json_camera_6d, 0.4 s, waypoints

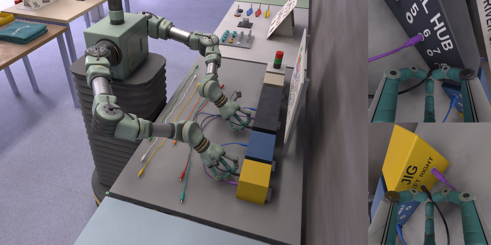R 180 189 1135, 71 66 25, -65 47 60, 12, tips 0 -14 132, 12 7 132, -12 7 132. L 274 16 1355, 70 67 24, 64 -45 -62, 12, tips 0 14 132, 12 -7 133, -12 -7 133. Base. Camera 896, 1 -78 -62
{"right": {"position": [0.180, 0.189, 1.135], "rotation": [-0.278, 0.590, -0.758, -0.648, 0.467, 0.601], "gripper": 0.012, "thumb": [0.000, -0.014, 0.132], "index": [0.012, 0.007, 0.132], "middle": [-0.012, 0.007, 0.132]}, "left": {"position": [0.274, 0.016, 1.355], "rotation": [0.310, -0.592, 0.744, 0.642, -0.448, -0.623], "gripper": 0.012, "thumb": [0.000, 0.014, 0.132], "index": [0.012, -0.007, 0.133], "middle": [-0.012, -0.007, 0.133]}, "base": [0.000, 0.000, 0.000]}

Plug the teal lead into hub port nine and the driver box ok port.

{"right": {"position": [0.169, 0.168, 1.119], "rotation": [-0.372, 0.577, -0.727, -0.638, 0.410, 0.651], "gripper": 0.013, "thumb": [0.000, -0.014, 0.132], "index": [0.012, 0.007, 0.132], "middle": [-0.012, 0.007, 0.132]}, "left": {"position": [0.259, -0.023, 1.344], "rotation": [0.183, -0.601, 0.778, 0.677, -0.497, -0.543], "gripper": 0.014, "thumb": [0.000, 0.014, 0.132], "index": [0.013, -0.008, 0.133], "middle": [-0.013, -0.008, 0.133]}, "base": [0.000, 0.000, 0.000]}
